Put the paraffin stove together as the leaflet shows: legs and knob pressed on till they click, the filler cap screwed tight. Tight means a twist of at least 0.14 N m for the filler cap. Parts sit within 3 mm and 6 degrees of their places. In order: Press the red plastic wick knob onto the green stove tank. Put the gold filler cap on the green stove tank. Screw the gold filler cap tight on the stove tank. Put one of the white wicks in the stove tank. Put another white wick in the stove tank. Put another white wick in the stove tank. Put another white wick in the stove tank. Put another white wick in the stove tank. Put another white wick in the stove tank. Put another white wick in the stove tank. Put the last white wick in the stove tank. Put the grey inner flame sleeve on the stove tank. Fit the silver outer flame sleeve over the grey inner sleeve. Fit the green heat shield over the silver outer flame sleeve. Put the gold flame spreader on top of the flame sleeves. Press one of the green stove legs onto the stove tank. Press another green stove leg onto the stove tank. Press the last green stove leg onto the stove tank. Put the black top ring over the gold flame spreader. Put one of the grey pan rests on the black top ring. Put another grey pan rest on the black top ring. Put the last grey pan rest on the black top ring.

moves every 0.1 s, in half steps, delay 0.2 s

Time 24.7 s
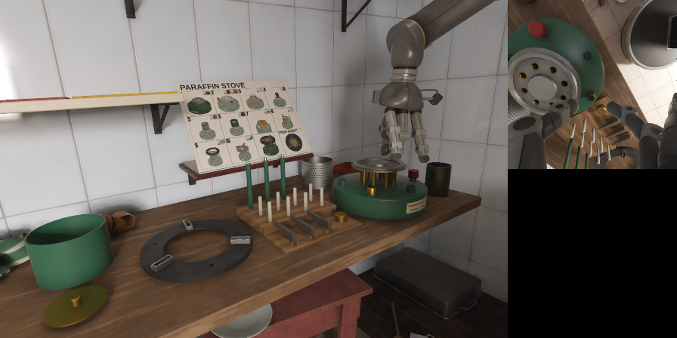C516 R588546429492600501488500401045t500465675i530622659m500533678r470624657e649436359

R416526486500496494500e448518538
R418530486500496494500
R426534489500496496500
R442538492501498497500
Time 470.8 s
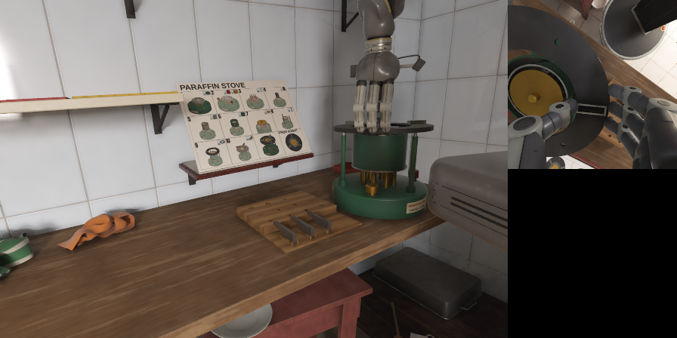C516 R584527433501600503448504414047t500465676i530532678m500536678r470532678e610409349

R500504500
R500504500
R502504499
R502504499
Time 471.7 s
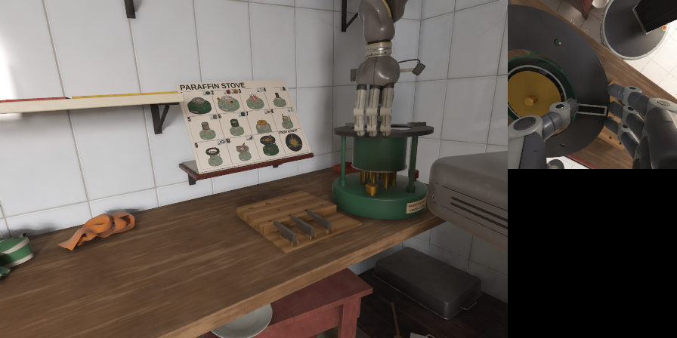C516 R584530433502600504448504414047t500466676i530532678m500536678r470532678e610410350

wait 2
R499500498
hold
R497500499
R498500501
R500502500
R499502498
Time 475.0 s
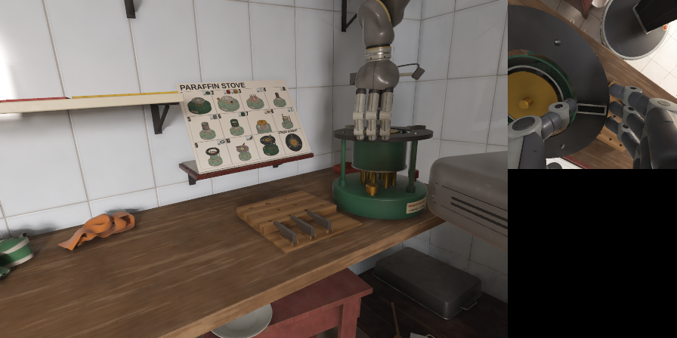C516 R583532433502600504448504414050t500463676i530533678m500537678r470533678e609410351

Rt500496500i500504500m500504500r500504500
Rt500496500m500503500
Rt500498500m500501500
Rt500499500m500499500r500502500
Rt500499500i500501500
hold
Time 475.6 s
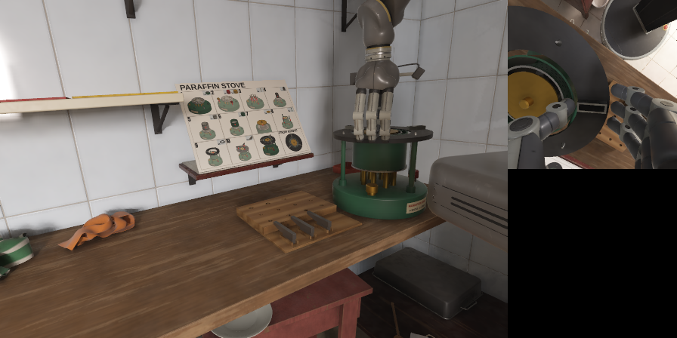C516 R583532433502600504448504414056t500460676i530538678m500539678r470538678e609410351

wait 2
R500496500
R500492500
R500484500
R502478499
R502474499
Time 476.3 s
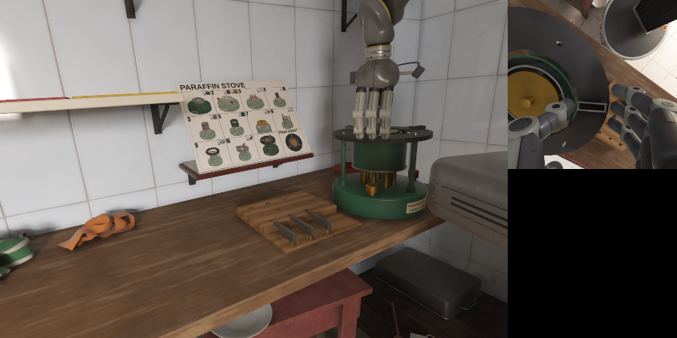C516 R583530433502600504448504414056t500460676i530538678m500539678r470538678e609410350

R500472500
R498472501498500501500
R498476501
R500482500
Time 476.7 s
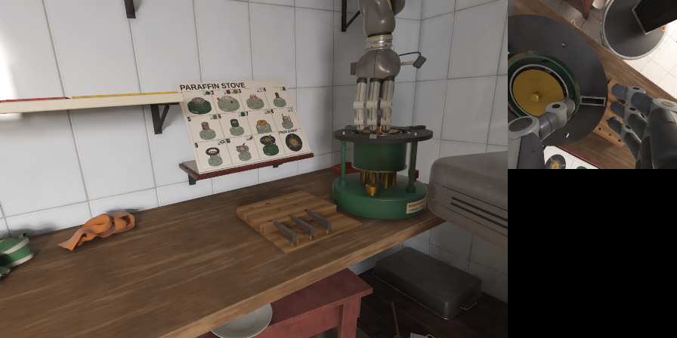C516 R583525433502600504448504414056t500460676i530538678m500539678r470538678e610409348

R500488500
hold
hold
hold
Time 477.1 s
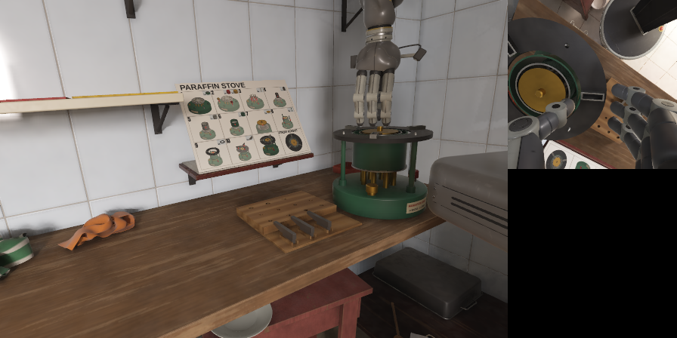C516 R583521433501600503448503414056t500460676i530538678m500539678r470538678e610409346

R492500496500502500500
R485502493500504500500t500504500i500496500m500495500r500496500
R472504487500506500500t500510500i500495500m500494500r500495500
R458504479501508502500t500505500r500495500
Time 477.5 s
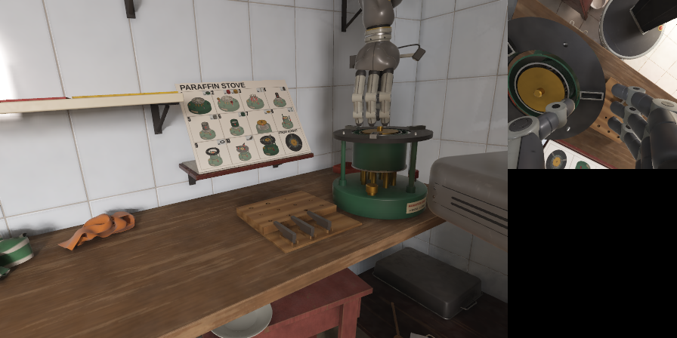C516 R582522432501600503447503415055t500460676i530538678m500538678r470538678e610409346

R445504473499512503500t500505500i500495500m500494500r500495500
R437504468498514501500t500504500i500495500m500494500r500495500
R432506466498516501500t500500501i500500501m500499500r500499500
R427506465497516503500t500505499i500498500m500497499r500498500
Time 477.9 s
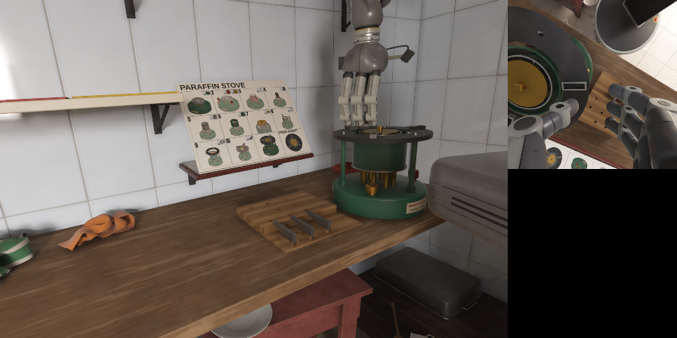C516 R570522427501600503440503420041t500467676i530531678m500531678r470531678e609409346

R425508464497516503500t500502500i500498500m500499500r500498500
R425512466499516503500t500505498i500497499m500496499
R431522470499516503500t500502500i500497500m500497500r500497500
R438532472499516503500t500504499i500498499
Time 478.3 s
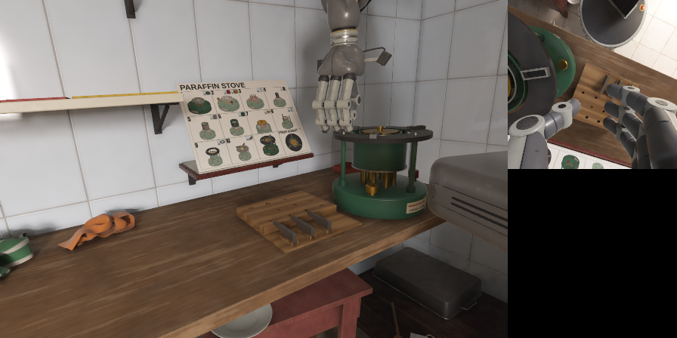C516 R554525419500600501430501428036t500470675i530529678m500529678r470529678e606409348

R442546477498516501500t500510498i500494499m500495499r500494499
R444558476498516501500t500500501i500499500m500499500r500499500
R444562476501516502500t500505499i500496500m500496499r500496499
R447560477501514502500t500496502i500500501m500501501r500500501
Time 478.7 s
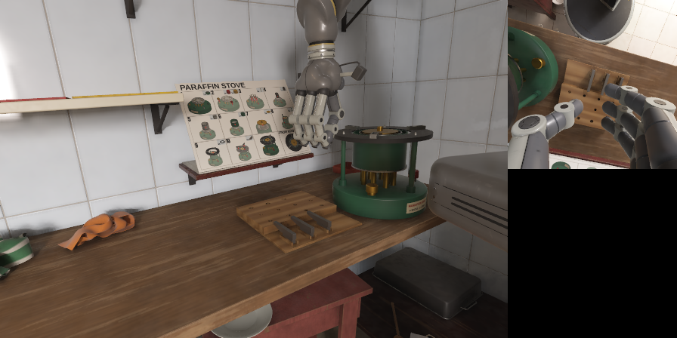C516 R541534413500600500422500438025t500476674i530525677m500525677r470525678e600412356

R452558479501514502500
R453560483501514502500
R458562484501512502500
R460562485501510502500
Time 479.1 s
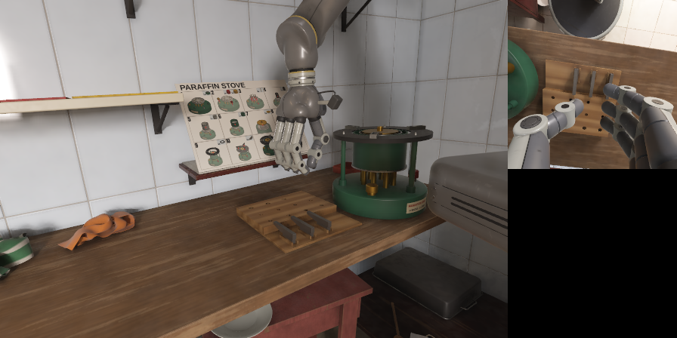C516 R529548408500600500415500447029t500473676i530525678m500525678r470525678e591416364

R465558487501508502500
R473552491501506502500
R482548492
R486544492
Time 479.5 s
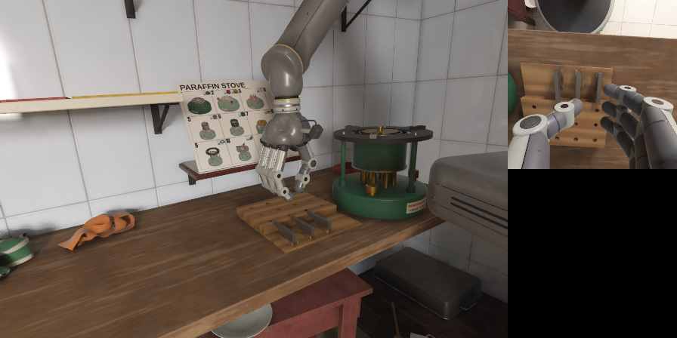C516 R521561405500600500412500453030t500472676i530525678m500525678r470525678e581421371

R490538495
R492530496
R496522495
R499512496
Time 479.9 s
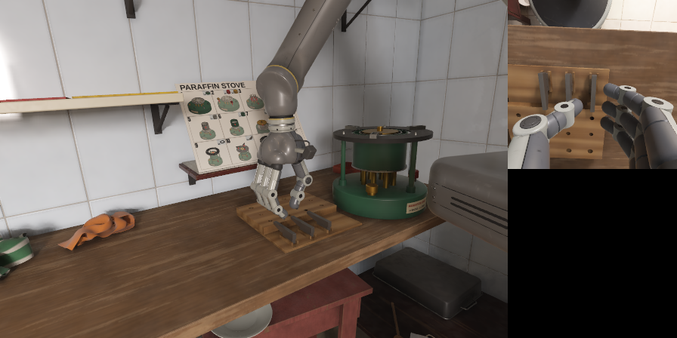C516 R519570404500600500412500453030t500472676i530525678m500525678r470525678e576425374

R501506497
hold
hold
hold
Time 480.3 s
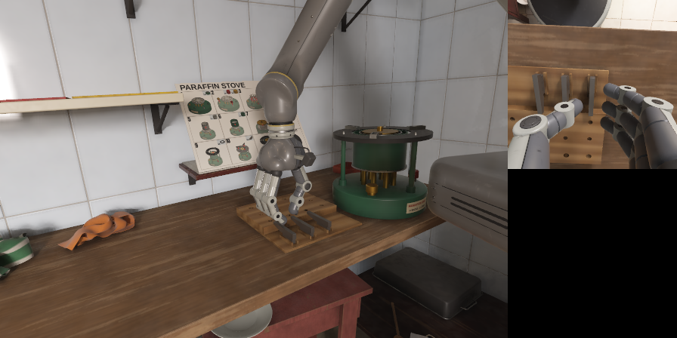C516 R519571404499600500412500453030t500472676i530525678m500525678r470525678e575426375

R500500500t500503499i500499499m500498499r500498499
R500504500t500506498i500497499m500497499r500496499
R501508502499500503500t500502500i500499500m500499500r500498500
R501510502t500503499i500499500m500498500r500498500
R503510501t500498501i500500501m500500501r500501501
R502510499499500503500r500501500
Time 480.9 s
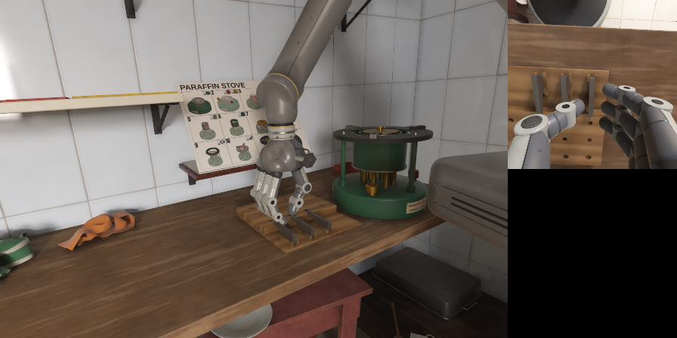C516 R519573404498600500412499453025t500476675i530524678m500524678r470523678e575427376

R500510500
R500512500
R500512500499498503500
R500510500e494504502
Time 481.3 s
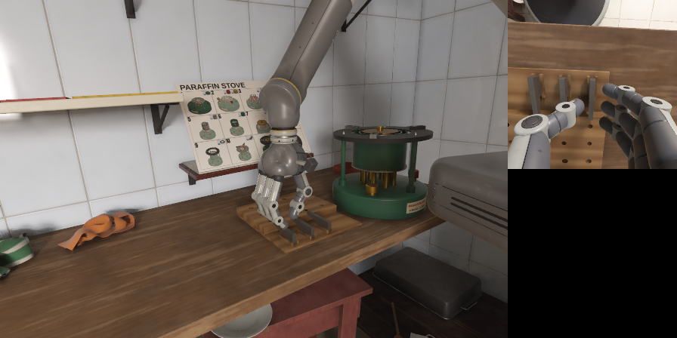C516 R519575404497600499412497454026t500475676i530524678m500524679r470524678e574428378

R503510501
R500510500
R501510502
R503510501
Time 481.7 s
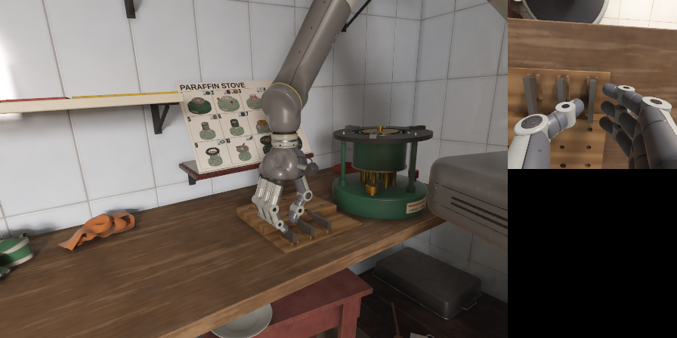C516 R519578404496600499412496453026t500474676i530524678m500524679r470524678e573429378

R502512499
R501512497
R500510500
R500510500
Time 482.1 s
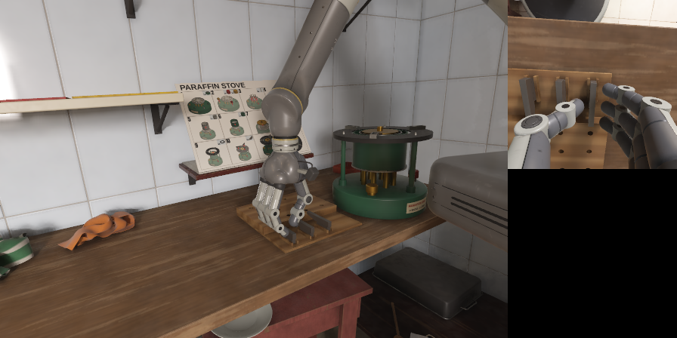C516 R519580404496600499412496453026t500474676i530524678m500524679r470524678e572430379

R500510500
R500508500
R500506500
R500504500
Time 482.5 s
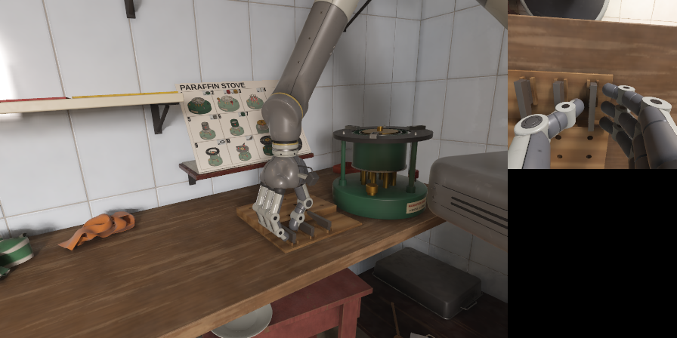C516 R519583404496600499412496453026t500474676i530524678m500524679r470524678e571431380

hold
hold
Rt500503500i500497500m500496500r500497500
Rt500505500i500494500m500494500r500495500
Rt500505500m500494500r500495500
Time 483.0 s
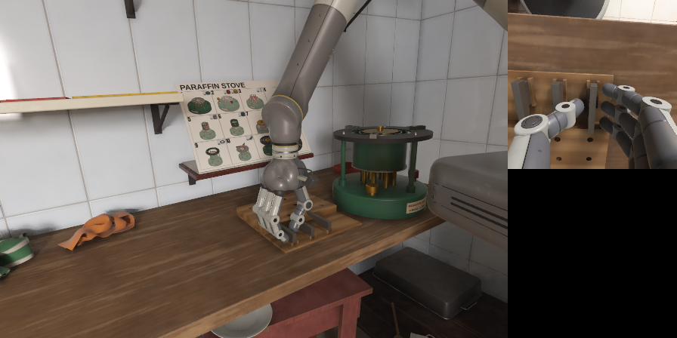C516 R519583404496600499412496453026t500474676i530524678m500524679r470524678e570432380

Rt500505500i500494500m500494500r500495500
Rt500505500i500494500m500494500r500495500
Rt500505500i500494500m500494500r500495500
Rt500505500i500494500m500493500r500495500
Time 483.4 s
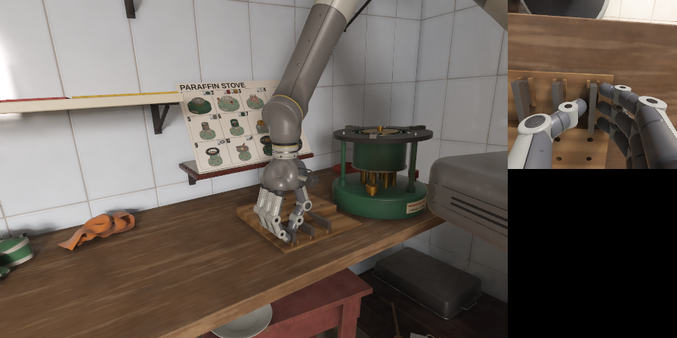C516 R519583404496600499412496453014t500480676i530517678m500517679r470518678e570432380

Rt500505500i500494500m500493499r500495500
Rt500499500i500499499m500499499r500495500
Rt500502499i500497499m500496499r500499500
Rt500508497i500495498m500494498r500497499
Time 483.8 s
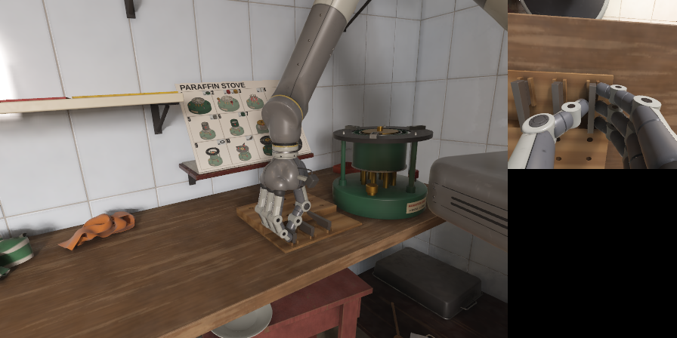C516 R519583404496600499412496453006t500483677i530512679m500512679r470513679e570432380

Rt500514495i500493498m500492497r500496498
Rt500516493i500492497m500491496r500494497
hold
Rt500514494i500491496m500490496r500493497
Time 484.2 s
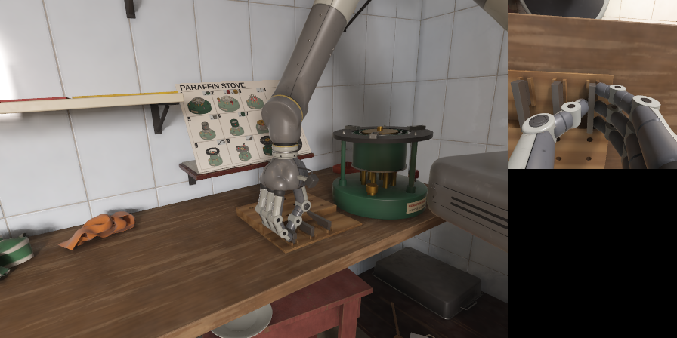C516 R519583404496600499412496453005t500483676i530512679m500512679r470512679e570432380

hold
hold
hold
R500496500
R500492500
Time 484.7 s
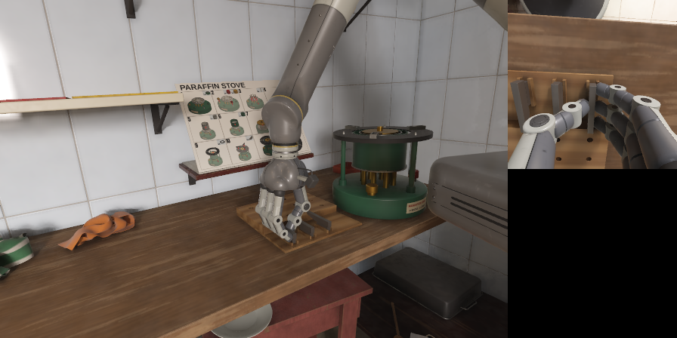C516 R519583404496600499412496453005t500484676i530512679m500512679r470512678e570432381

R500488500
R502488499
R502488499
R500488500
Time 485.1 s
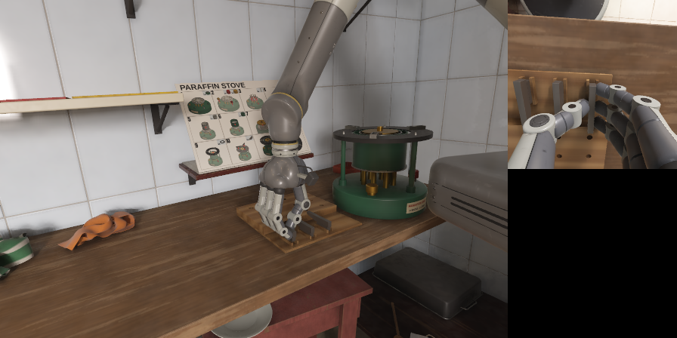C516 R519582404496600499412496453005t500484676i530512678m500512679r470512678e571431380

R500488500
R500488500
R500490500
R501492502
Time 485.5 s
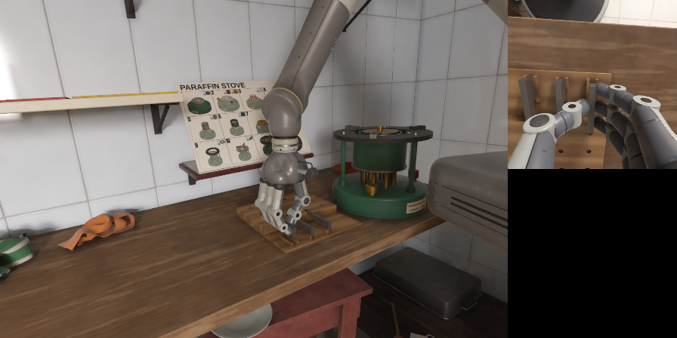C516 R519579404496600499412496453005t500484676i530512678m500512679r470512678e573429379

hold
hold
R502498499
R502492499500502500500
R504484500500504500500
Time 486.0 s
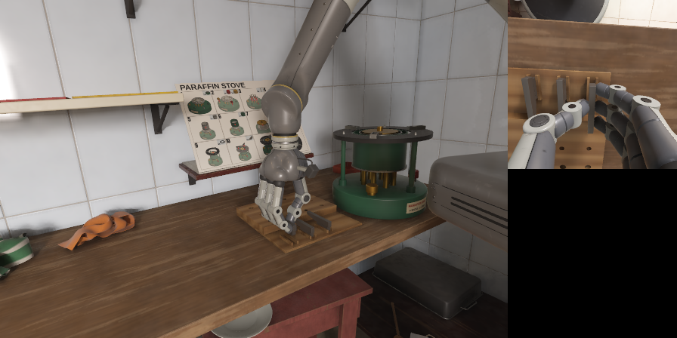C516 R519578404496600499412496453005t500484676i530512678m500512679r470512678e573429378

R510472503500508500500
R514458503500510500500
R518444504500512500500
R521438505497516499500
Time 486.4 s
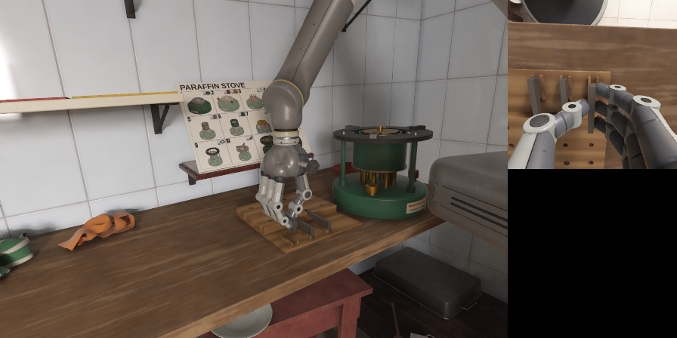C516 R520574404496600499410496456005t500484676i530512678m500512679r470512678e575427377

R522432509497518499500
R522430509500518500500
R527430509500518500500
R530430512499520498500
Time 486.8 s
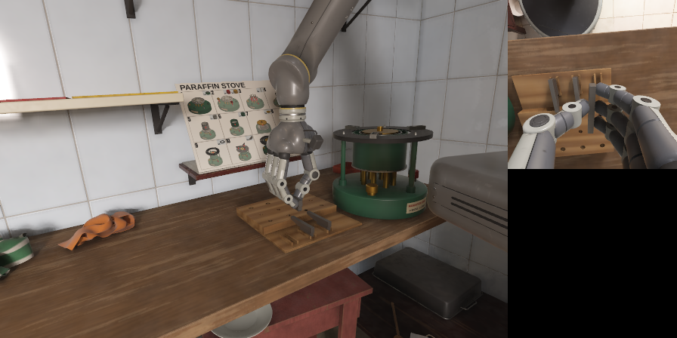C516 R525559406496600499405496468005t500484676i530512678m500512679r470512678e587418367

R534434517499522498500
R539438518499524498500
R540440517497526499500
R540438517500526500500
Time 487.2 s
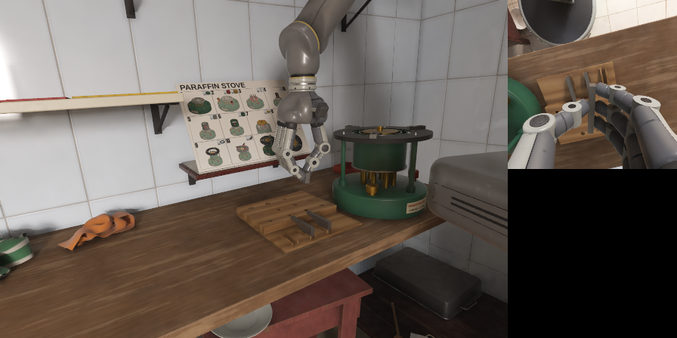C516 R531546408496600500402496481005t500484676i530512678m500512679r470512678e593414361

R540438517500524500500
R541442519499524498500
R541450523499524498500
R543462525499522498500
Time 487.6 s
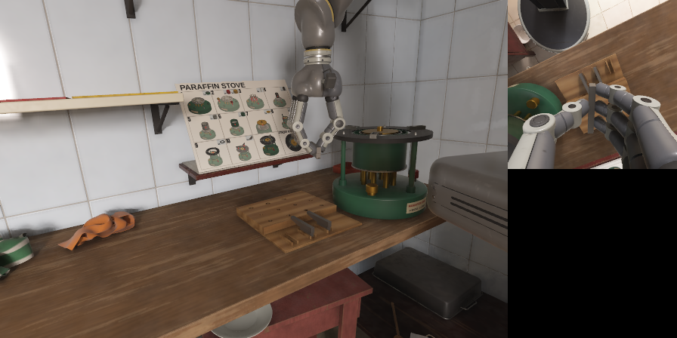C516 R541530412495600501400495503005t500484676i530512678m500512679r470512678e603410350

R551472528499522498500
R558480530499522498500
R564488534499522498500
R566494533499522498500
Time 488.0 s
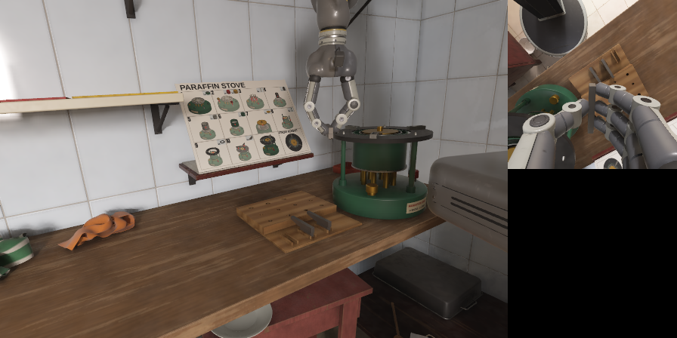C516 R552523418496600501402496520005t500484676i530512678m500512679r470512678e607409346

R566496533500522500500
R564498534500522500500
R566498535501520497500
R567498537501520497500
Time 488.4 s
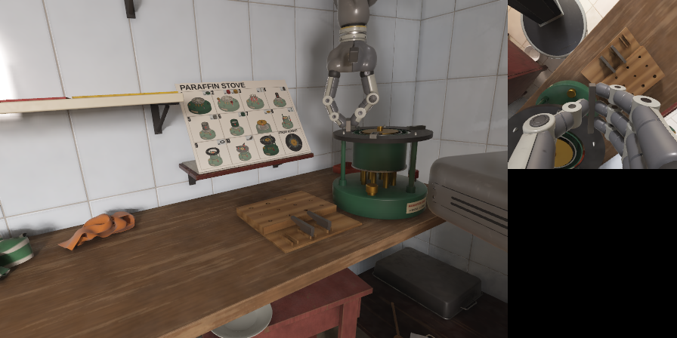C516 R566521425496600501407496537005t500484676i530512678m500512679r470512678e609409346

R559500532499518498500
R547504523499514498500
R534508517501510497500
R524510512502506499500
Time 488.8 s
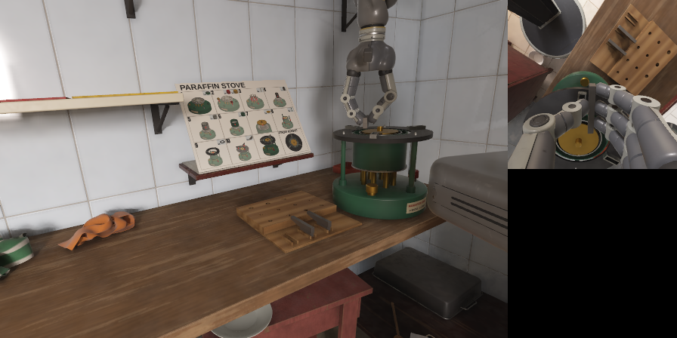C516 R579521433497600501413497550005t500484676i530512678m500512679r470512678e610409348

R515510507
R510510503
R505508502
hold
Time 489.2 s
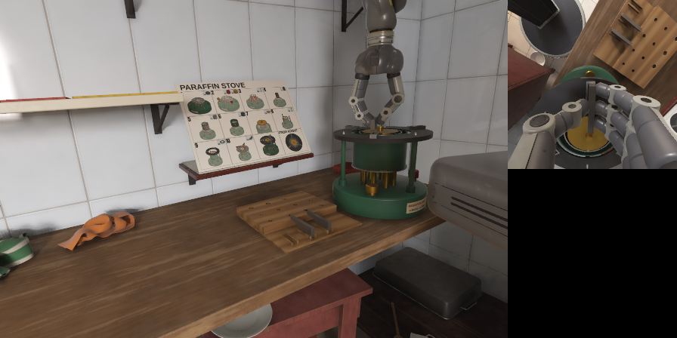C516 R584524435498600502415497553005t500484676i530512678m500512679r470512678e610409350

hold
R500500500
hold
hold
hold
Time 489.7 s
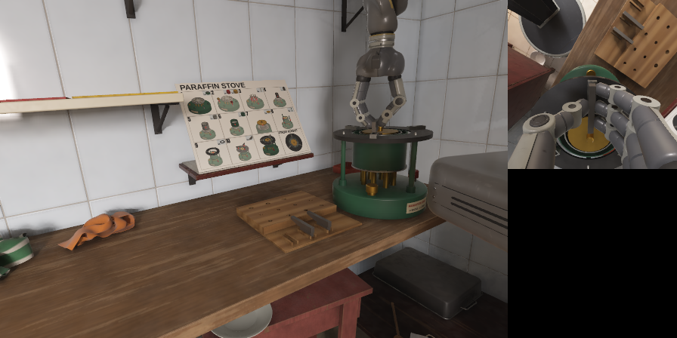C516 R585525435498600502415497553005t500484676i530512678m500512679r470512678e610409350

R500500500
R501502502
R501504504
hold
R500502500
R500502500i500492497r500492496
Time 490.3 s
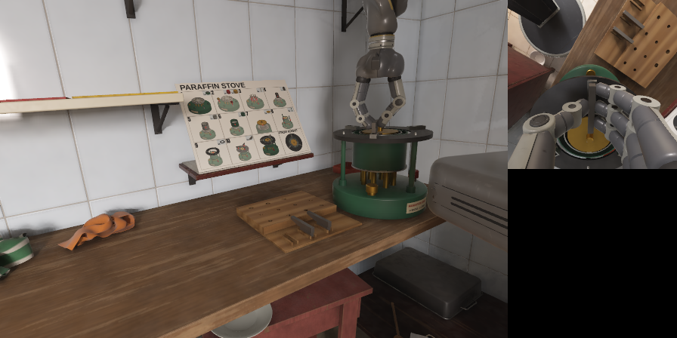C516 R585525436498600502415497553005t500484676i530512678m500512679r470512678e609410351

hold
hold
hold
hold
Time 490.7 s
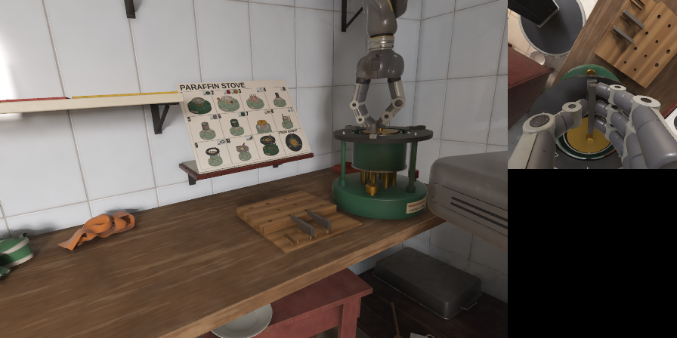C516 R585526436498600502415497553005t500484676i530512678m500512679r470512678e609410351

R499500498
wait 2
R500502500
hold
R500502500
hold
